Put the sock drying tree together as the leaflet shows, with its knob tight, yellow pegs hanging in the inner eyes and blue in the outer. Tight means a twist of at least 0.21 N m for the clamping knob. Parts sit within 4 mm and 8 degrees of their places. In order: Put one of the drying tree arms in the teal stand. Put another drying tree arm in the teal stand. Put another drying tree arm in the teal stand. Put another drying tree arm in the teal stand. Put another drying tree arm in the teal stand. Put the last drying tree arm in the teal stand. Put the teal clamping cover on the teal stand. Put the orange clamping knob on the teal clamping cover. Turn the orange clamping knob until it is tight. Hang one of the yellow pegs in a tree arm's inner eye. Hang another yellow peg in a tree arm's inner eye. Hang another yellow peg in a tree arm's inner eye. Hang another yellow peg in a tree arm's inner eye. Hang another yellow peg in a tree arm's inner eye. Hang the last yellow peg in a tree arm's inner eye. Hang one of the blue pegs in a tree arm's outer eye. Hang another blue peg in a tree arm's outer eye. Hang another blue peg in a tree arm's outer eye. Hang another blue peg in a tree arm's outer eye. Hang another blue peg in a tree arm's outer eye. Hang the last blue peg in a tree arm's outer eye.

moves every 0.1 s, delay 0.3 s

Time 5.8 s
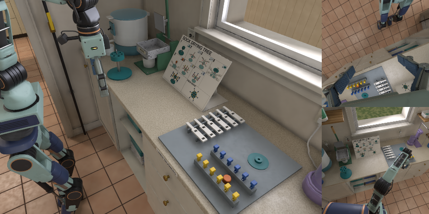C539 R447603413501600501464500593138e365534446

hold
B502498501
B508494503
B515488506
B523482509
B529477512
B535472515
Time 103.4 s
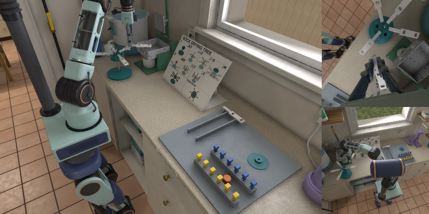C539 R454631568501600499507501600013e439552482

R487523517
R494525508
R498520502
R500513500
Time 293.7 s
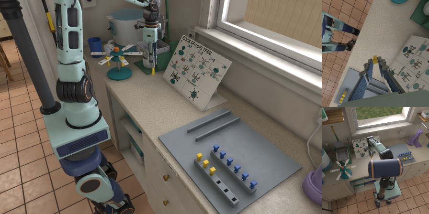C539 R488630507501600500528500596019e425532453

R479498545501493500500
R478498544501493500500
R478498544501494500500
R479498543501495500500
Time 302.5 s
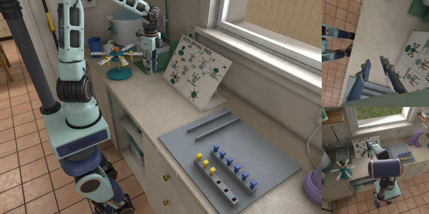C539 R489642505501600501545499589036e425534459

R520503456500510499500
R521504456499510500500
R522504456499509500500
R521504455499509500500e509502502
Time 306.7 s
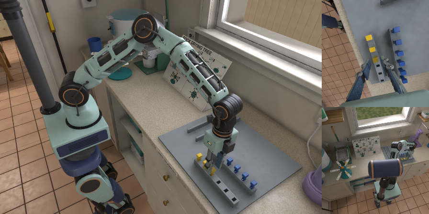C539 R547672378501600500587500549036e489566433

R500502500
hold
hold
hold
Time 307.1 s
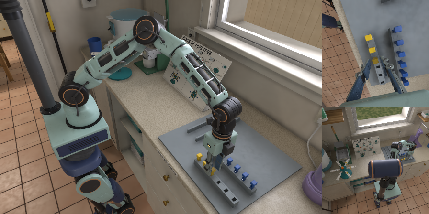C539 R547674378501600500587500549036e490567432

R500500501500500500464
hold
hold
hold
hold
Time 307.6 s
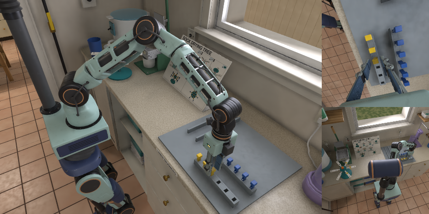C539 R547675378501600500587500549034e490567432

hold
hold
hold
hold
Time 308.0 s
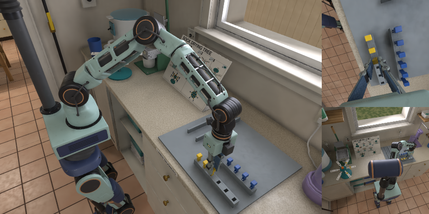C539 R547675378501600500587500549019e490567432

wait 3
R500495499
R500490499
R500484500
R500481500
R500476500
R501472500
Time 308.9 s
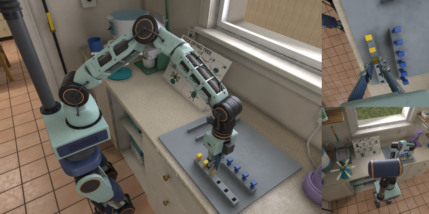C539 R547673378501600500587500549019e489566432

R500468500
R499463501
R496459504
R493458510e483483509
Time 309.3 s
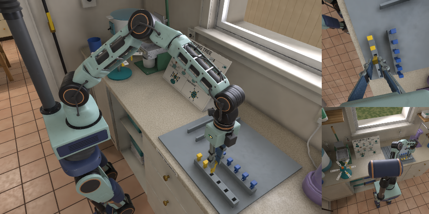C539 R547662378501600499587500549019e486561433

R486463520500499500500e477479515
R480471530e470476519
R475482537500498501500
R472492539500496501500
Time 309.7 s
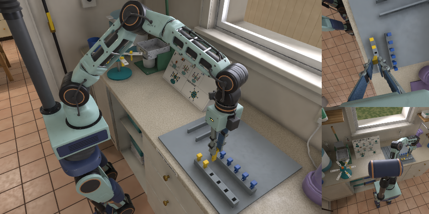C539 R546645380501600499587499549019e480555435

R472497540500495501500
R472498540500494501500
R472498540500494501500
R471498541501494501500
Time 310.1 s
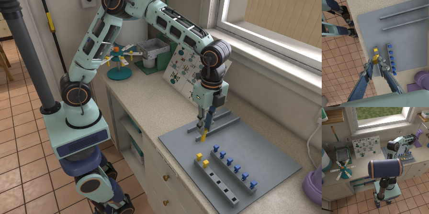C539 R536636395502600499585499553019e464544443

R472498540501494501500
R472498539500494501500
R472498541500493501500
R472498541501493501500
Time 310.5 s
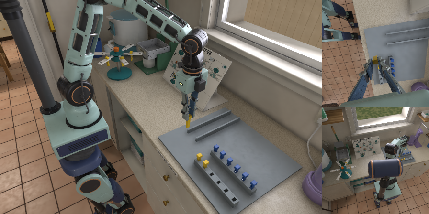C539 R523635413502600499580499560019e446535445

R472498540501493501500
R472498539501493501500
R472498540501492501500
R471498541501492501500
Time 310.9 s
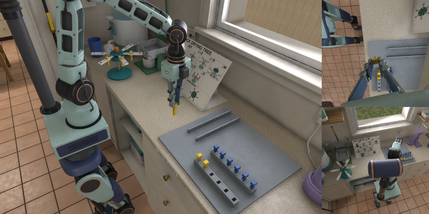C539 R511635431502600499573500568019e430530436

R472499540500492501500
R472499540500492501500
R471499541501492501500e498501490
R471499541501492501500
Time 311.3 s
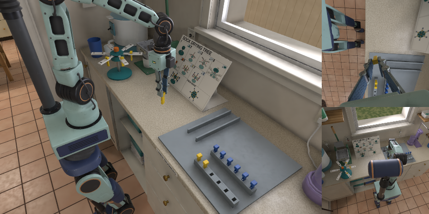C539 R499634449501600499565499576019e422529425

R471498540501492501500
R472498541501492500500
R472498541501491500500
R473498540501492501500
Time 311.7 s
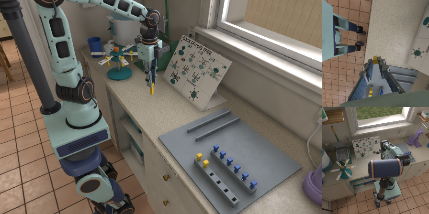C539 R487633467501600499555500583019e420529421

R473498541501492501500
R473498540501492501500
R472497540500492500500
R472498540500492500500
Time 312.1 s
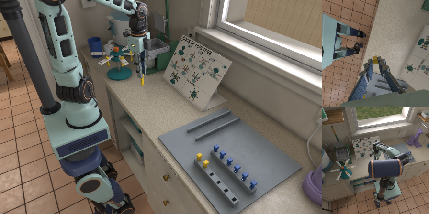C539 R475632485501600500544500590019e420529425

R471498541501492501500
R472498540501493501500
R473498540501493500500
R472498540501493500500
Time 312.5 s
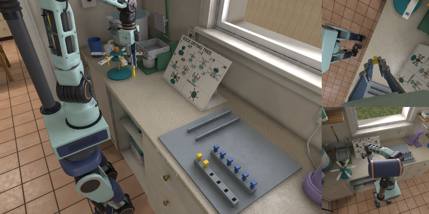C539 R463631503502600499533500594019e421529433

R472498540501493500500e492505528
R472498541501493501500
R472498541501494501500
R473498540501494500500
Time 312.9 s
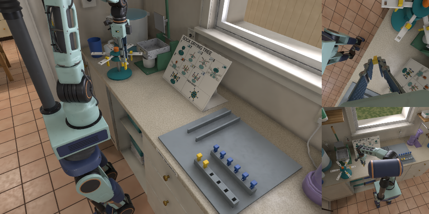C539 R452630519501600500524500597019e420530445

R472498540500494500500
R471498541501495500500
R471499541501495500500
R471499540501495500500
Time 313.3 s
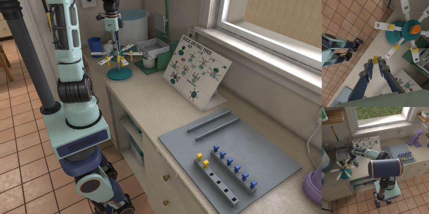C539 R438629539501600500512500599019e416534459

R472499540
R472498540501499501500
R474498538
R476499535
